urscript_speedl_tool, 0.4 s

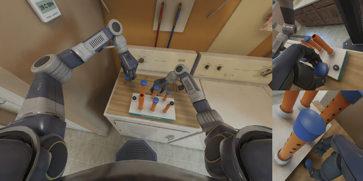R 164 587 388, 0 100 0, -100 0 -10, 36, tips 15 21 124, 24 73 126, 7 72 125, -10 40 66, -21 39 60. L -45 394 376, 0 100 1, -64 -1 77, 30, tips 15 -23 124, 24 -70 125, 6 -67 125, -10 -42 57, -22 -42 51. Base. Head 0 55. Camera 1566, 0 82 57, 100 0 0

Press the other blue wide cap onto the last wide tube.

speedl(in_tool([0.000, 0.000, 0.000, 0.00, 0.00, 0.00]), a=5) # right
rq_move(160) # right
set_thumb([0.000, 0.000, 0.000]) # right
set_index([0.000, 0.000, 0.000]) # right
set_middle([0.000, 0.000, 0.000]) # right
set_ring([0.000, 0.000, 0.000]) # right
set_little([0.000, 0.000, 0.000]) # right
speedl(in_tool([0.038, -0.252, -0.043, -0.01, 0.00, -0.34]), a=5) # left
rq_move(216) # left
set_thumb([0.002, 0.003, 0.000]) # left
set_index([0.000, 0.000, 0.000]) # left
set_middle([0.000, 0.000, 0.000]) # left
set_ring([0.000, 0.000, 0.000]) # left
set_little([0.000, 0.000, 0.000]) # left
set_base([0.000, 0.000, 0.000])
set_head([0.00, 0.00])
